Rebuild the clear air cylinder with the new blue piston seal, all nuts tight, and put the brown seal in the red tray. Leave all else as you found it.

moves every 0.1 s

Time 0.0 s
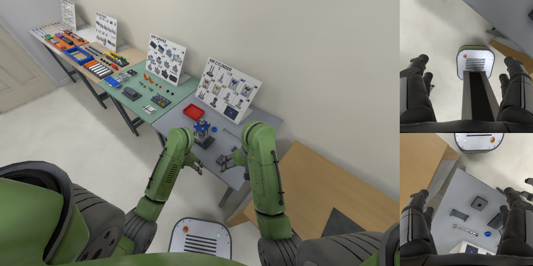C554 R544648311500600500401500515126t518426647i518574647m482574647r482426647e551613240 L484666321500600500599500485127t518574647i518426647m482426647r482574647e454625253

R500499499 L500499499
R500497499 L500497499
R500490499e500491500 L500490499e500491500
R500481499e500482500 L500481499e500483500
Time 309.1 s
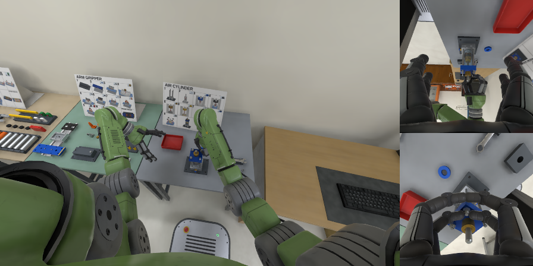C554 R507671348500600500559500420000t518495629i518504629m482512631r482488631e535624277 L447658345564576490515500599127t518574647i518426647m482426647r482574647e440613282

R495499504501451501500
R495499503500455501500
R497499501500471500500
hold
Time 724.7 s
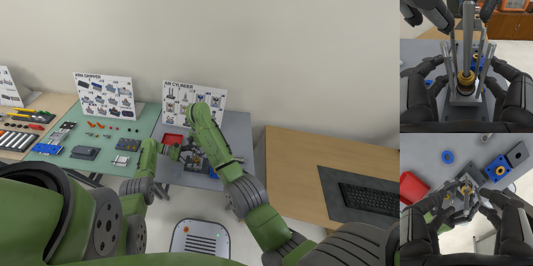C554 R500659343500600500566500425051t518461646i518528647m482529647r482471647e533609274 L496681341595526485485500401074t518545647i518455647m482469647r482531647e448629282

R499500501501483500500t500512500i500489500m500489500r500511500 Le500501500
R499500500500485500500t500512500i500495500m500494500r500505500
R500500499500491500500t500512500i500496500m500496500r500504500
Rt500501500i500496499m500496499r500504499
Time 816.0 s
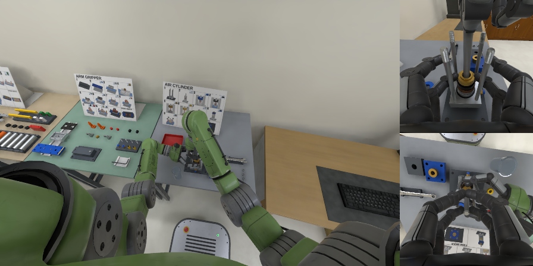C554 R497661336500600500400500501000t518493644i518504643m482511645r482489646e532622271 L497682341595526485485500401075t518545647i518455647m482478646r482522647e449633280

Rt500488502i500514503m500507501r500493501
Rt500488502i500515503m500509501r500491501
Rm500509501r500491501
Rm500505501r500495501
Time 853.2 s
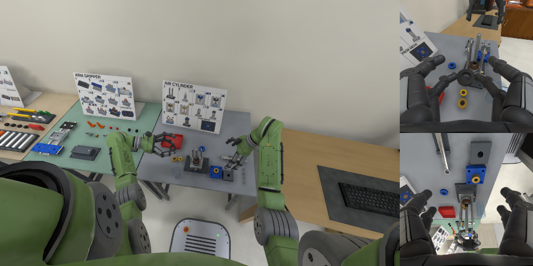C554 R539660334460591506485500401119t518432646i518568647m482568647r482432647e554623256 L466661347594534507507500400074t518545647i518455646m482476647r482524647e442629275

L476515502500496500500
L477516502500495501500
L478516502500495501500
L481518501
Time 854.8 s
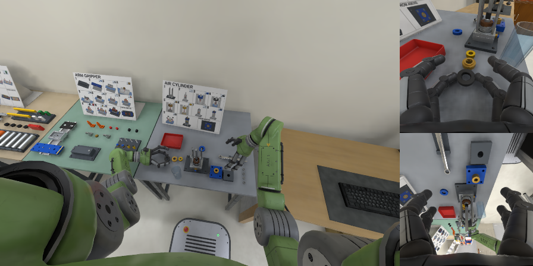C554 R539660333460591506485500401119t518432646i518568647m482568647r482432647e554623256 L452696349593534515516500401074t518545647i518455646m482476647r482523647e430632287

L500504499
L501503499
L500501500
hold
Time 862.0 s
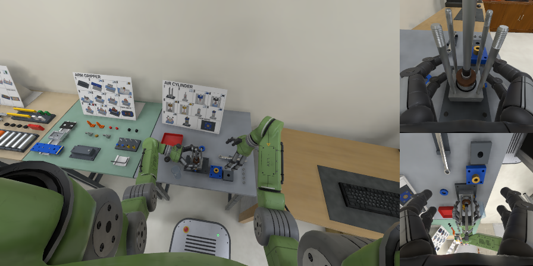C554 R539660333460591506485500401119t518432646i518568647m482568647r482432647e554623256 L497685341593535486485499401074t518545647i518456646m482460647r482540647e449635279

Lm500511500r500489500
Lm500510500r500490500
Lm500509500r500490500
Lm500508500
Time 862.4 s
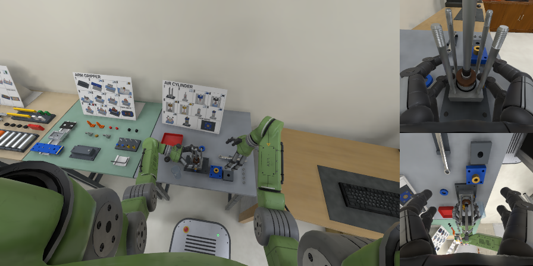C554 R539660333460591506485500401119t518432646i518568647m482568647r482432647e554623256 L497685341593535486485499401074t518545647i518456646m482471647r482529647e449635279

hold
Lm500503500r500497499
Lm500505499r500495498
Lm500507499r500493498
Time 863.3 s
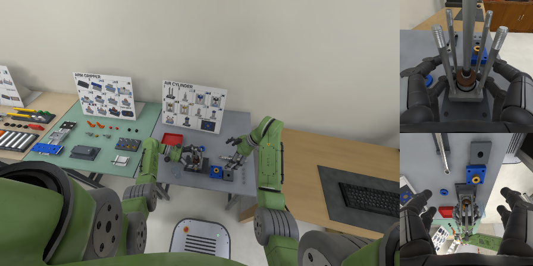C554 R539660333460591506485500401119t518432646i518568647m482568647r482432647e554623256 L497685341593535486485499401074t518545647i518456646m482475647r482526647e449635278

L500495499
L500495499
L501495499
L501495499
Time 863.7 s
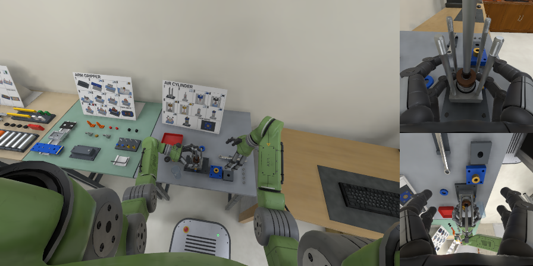C554 R539660333460591506485500401119t518432646i518568647m482568647r482432647e554623256 L497683341593535486485499401074t518545647i518456646m482475647r482526647e450635278

L500497499
hold
hold
hold
L500494499
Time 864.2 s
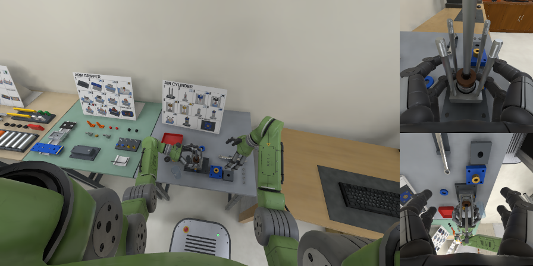C554 R539660333460591506485500401119t518432646i518568647m482568647r482432647e554623256 L497682341593535486485499401074t518545647i518456646m482475647r482526647e450635278

L501489499
L501487499
L500486499
L500484499
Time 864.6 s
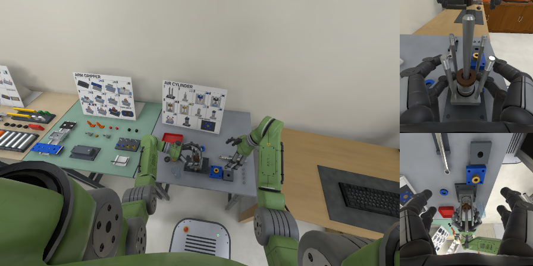C554 R539660333460591506485500401119t518432646i518568647m482568647r482432647e554623256 L497678341593535486485499401074t518545647i518456646m482475647r482526647e450634276

L500481500
L500479499
L500479499
L500479499
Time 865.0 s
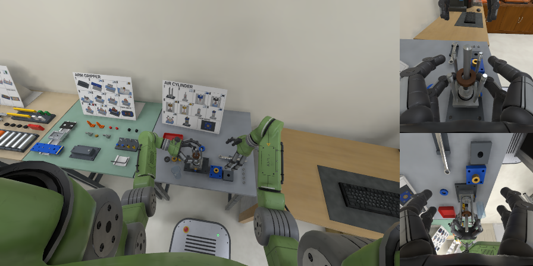C554 R539660333460591506485500401119t518432646i518568647m482568647r482432647e554623256 L497669341593535486485499401074t518545647i518456646m482475647r482526647e450633275

L500479499
L500480499
L500480499
L501480499
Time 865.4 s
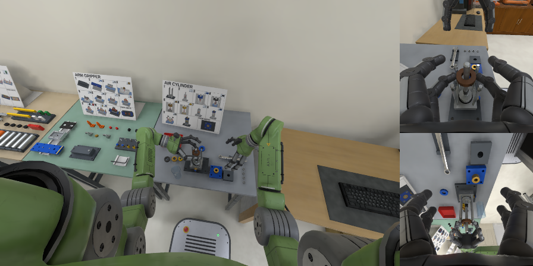C554 R539660334460591506485500401119t518432646i518568647m482568647r482432647e554623256 L497661341593535486485499401074t518545647i518456646m482475647r482526647e450631274

L501479499
L500479499
L500480498
L500480499
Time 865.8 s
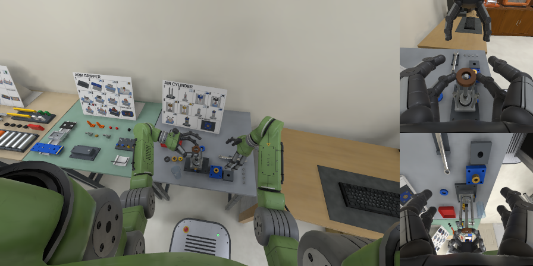C554 R539660334460591506485500401119t518432646i518568647m482568647r482432647e554623256 L497652341593535486485499401074t518545647i518456646m482475647r482526647e450629273

L500480499
L499484499
L497490500
L495495501
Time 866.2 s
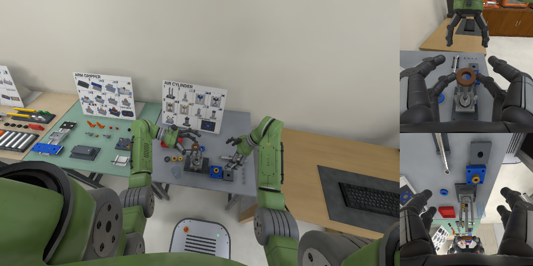C554 R539660334460591506485500401119t518432646i518568647m482568647r482432647e554623256 L496647341593535486485499401074t518545647i518456646m482475647r482526647e450627273

L493498504500498500500
L488499507501496501500
L483500511501493502500
L478501514500491503500
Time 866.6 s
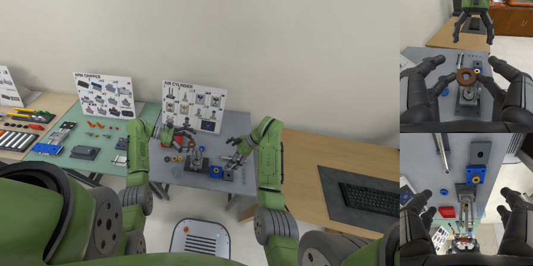C554 R539660334460591506485500401119t518432646i518568647m482568647r482432647e554623256 L490647345593537493492500400074t518545647i518456646m482475647r482526647e449626274

L477504516499490503500
L478507518499489505500
L481510519499488506500
L483513520499487507500
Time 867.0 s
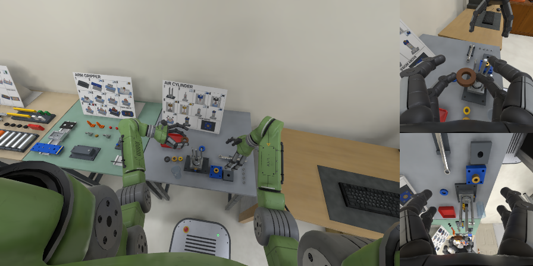C554 R539660333460591506485500401119t518432646i518568647m482568647r482432647e554623256 L482651354590543506508498400074t518545647i518456646m482475647r482526647e447627275

L483514520499487507500
L483514520499487507500
L484514519499487507500
L484515519498487508500
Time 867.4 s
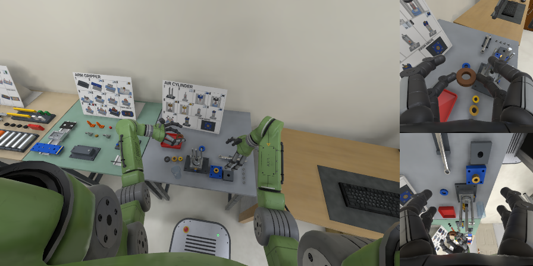C554 R539660333460591506485500401119t518432646i518568647m482568647r482432647e554623256 L475657363583551521526497403074t518545647i518455646m482475647r482525647e446628276

L484515520498487508500
L484514520499487507500
L485514519499487507500
L486515519498487507500
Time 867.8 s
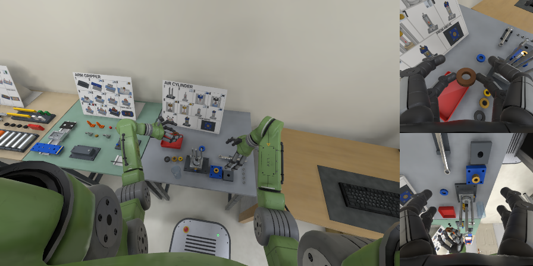C554 R539660333460591506485500401119t518432646i518568647m482568647r482432647e554623256 L468664372573560533543498410074t518545647i518455646m482475647r482525647e445629277

L487517518498487507500
L488520517498488507500
L490522516498489506500
L493525515498489505500
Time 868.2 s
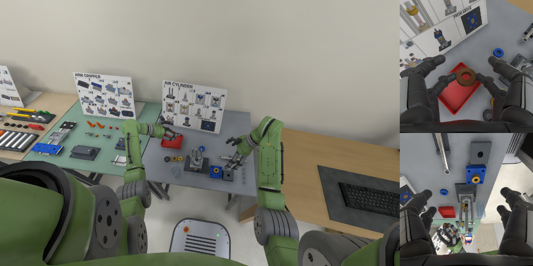C554 R539660333460591506485500401119t518432646i518568647m482568647r482432647e554623256 L462673380562567542557499418074t518545647i518455646m482475647r482525647e445630279

L495527514498490504500
L496529511498492504500
L497529508499493503500
L498528504
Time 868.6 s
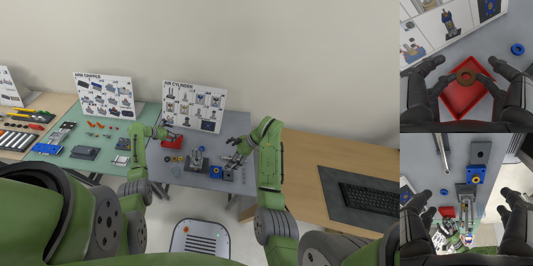C554 R539660333460591506485500401119t518432646i518568647m482568647r482432647e554623256 L460683385555570546564499424074t518545647i518455646m482475647r482525647e446631281

L499525501500498501500
L500518500
L501511499
hold
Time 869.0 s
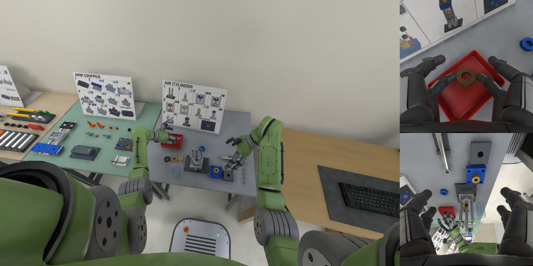C554 R539660333460591506485500401119t518432646i518568647m482568647r482432647e554623256 L460691385554571546566500424074t518545647i518455646m482475647r482525647e446632282

hold
L500499499
hold
hold
L500502499
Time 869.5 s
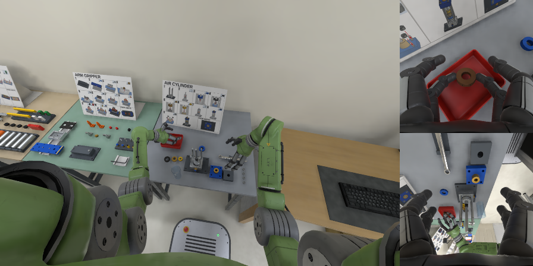C554 R539660333460591506485500401119t518432646i518568647m482568647r482432647e554623256 L460692385553571547566500425074t518545647i518455646m482475647r482525647e446633282

L501505499
L501506499
L500505500
L500504499
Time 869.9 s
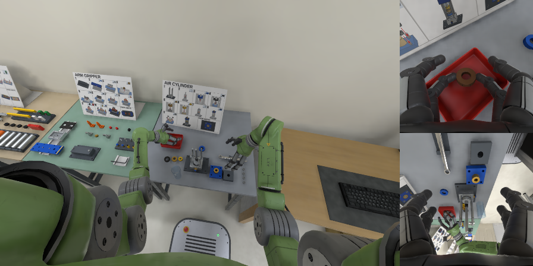C554 R539660333460591506485500401119t518432646i518568647m482568647r482432647e554623256 L460695385553571546566500425074t518545647i518455646m482475647r482525647e446633283

L500503499
L500502499
L500500499
hold
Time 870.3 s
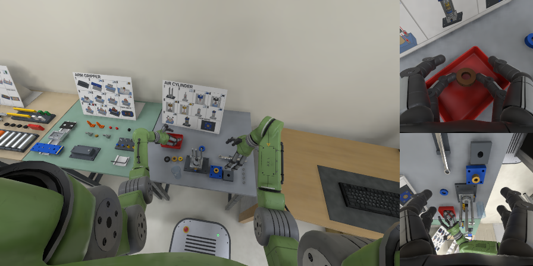C554 R539660333460591506485500401119t518432646i518568647m482568647r482432647e554623256 L460696385553571547566500425074t518545647i518455646m482475647r482525647e445633283

hold
Lm500494500r500506500
Lm500491500r500509500
hold
hold
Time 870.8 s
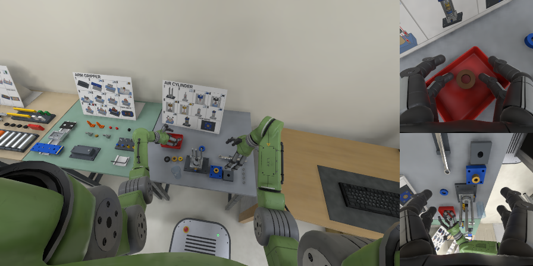C554 R539660333460591506485500401119t518432646i518568647m482568647r482432647e554623256 L460695385553571547566500425074t518545647i518455646m482467647r482533647e445633283

Lm500500499r500500499
Lm500502500r500498500
hold
hold
Lm500501500r500499500
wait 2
L500496499
L500492499
L500485499
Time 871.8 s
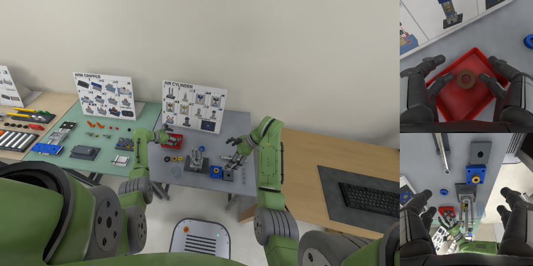C554 R539660333460591506485500401119t518432646i518568647m482568647r482432647e554623256 L460695385553571547566500425074t518545647i518455646m482469647r482531647e446633283

L501479498
L504476497500501499500
L507478496500502499500
L506486497501502499500
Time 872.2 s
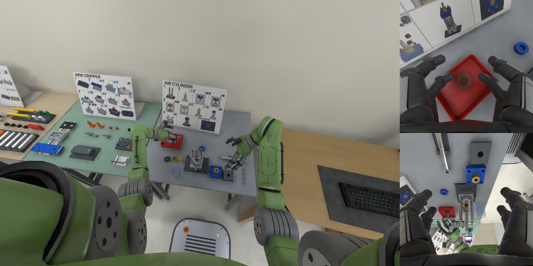C554 R539660333460591506485500401119t518432646i518568647m482568647r482432647e554623256 L461685385554570546565500424074t518545647i518455646m482469647r482531647e446632281

hold
hold
Le499504503
hold
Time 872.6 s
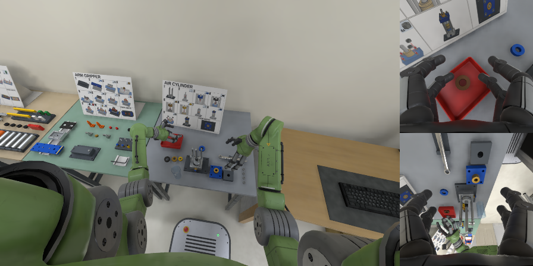C554 R539660333460591506485500401119t518432646i518568647m482568647r482432647e554623256 L462684384555570546564500423074t518545647i518455646m482469647r482531647e446632281

hold
L510496495501504498500t500497500i500503500m500497500r500503500
L519493492502508496500t500492500i500505500
L525493490503510495500t500490500i500505500
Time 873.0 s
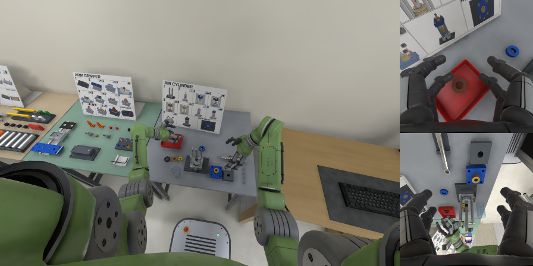C554 R539660333460591506485500401119t518432646i518568647m482568647r482432647e554623256 L466683383559568544560499420069t518542647i518458646m482467647r482533647e447632280

L527494490504511494500t500495500i500505500
L528495489504512494500t500496500i500505500
L528495489504512494500i500505500
L527496489503511494500t500495499i500506499m500506499r500494499
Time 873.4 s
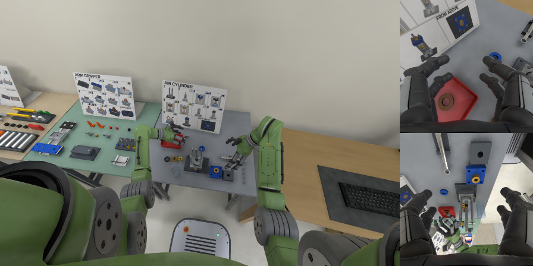C554 R539660333460591506485500401119t518432646i518568647m482568647r482432647e554623256 L476681379569561538548500412058t518536647i518463646m482466647r482534647e448633280

L527498489503511494500t500499500i500502500m500499500r500501500
L527501489503510494500m500499500r500501500
L527504489502509494500
L526506489502509494500t500501500
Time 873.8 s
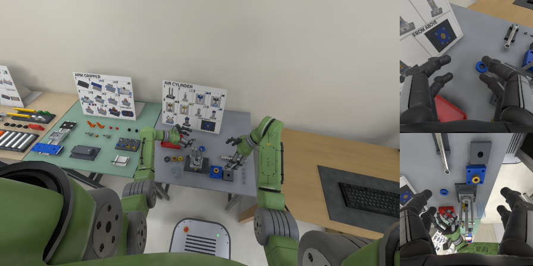C554 R539660333460591506485500401119t518432646i518568647m482568647r482432647e554623256 L489681374580553528534500406053t518534647i518465646m482466646r482534647e449633281

L526508490502508494500
L526509490502508494500
L525510490501508494500
L523512490501507495500
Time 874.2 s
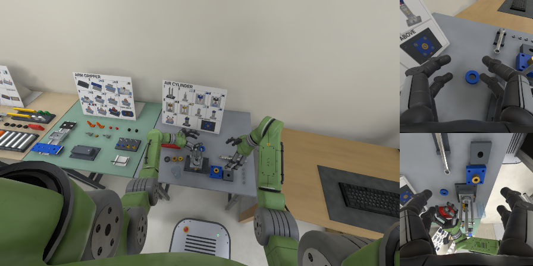C554 R539660333460591506485500401119t518432646i518568647m482568647r482432647e554623256 L500685370587545519522499402054t518535647i518465646m482466646r482534647e451634284

L520514491501505496500
L513517494501503497500
L507518496501502498500
L503515498
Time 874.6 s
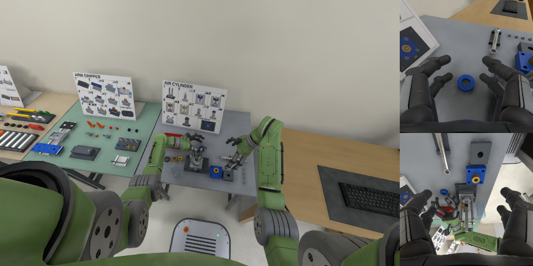C554 R539660333460591506485500401119t518432646i518568647m482568647r482432647e554623256 L506692368590541515517500401054t518535647i518465646m482466646r482534647e452634288

L501510499
hold
hold
hold
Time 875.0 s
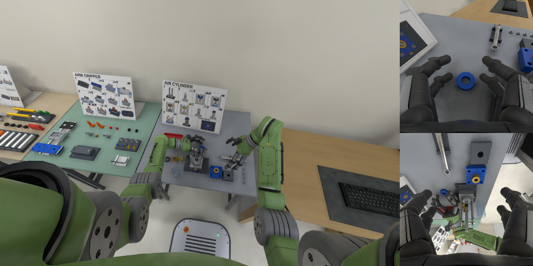C554 R539660333460591506485500401119t518432646i518568647m482568647r482432647e554623256 L506695368590541515516500401054t518535647i518465646m482466646r482534647e452634289

L500502500
L500505500
L500506500
L499505499
